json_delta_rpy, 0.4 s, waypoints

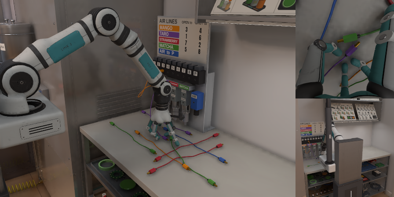R 648 -18 2, -1 1 -100, -95 30 1, 32, tips 0 -24 133, 113 -37 129, 14 19 133, -14 19 133, -113 -37 129. Base. Camera -84 -932 594, 55 77 -32, 81 -58 0

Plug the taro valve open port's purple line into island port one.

{"arm": {"position": {"x": -0.8, "y": -21.0, "z": -0.1}, "rotation": {"roll": 0.0, "pitch": -0.1, "yaw": 0.0}, "thumb": {"thumb_x": 0.0, "thumb_y": -0.1, "thumb_z": 0.0}, "index": {"index_x": 0.6, "index_y": 0.2, "index_z": -0.5}, "middle": {"middle_x": 0.0, "middle_y": -0.2, "middle_z": -0.1}, "ring": {"ring_x": 0.4, "ring_y": -0.6, "ring_z": -0.1}, "little": {"little_x": 0.1, "little_y": 0.0, "little_z": 0.1}}}
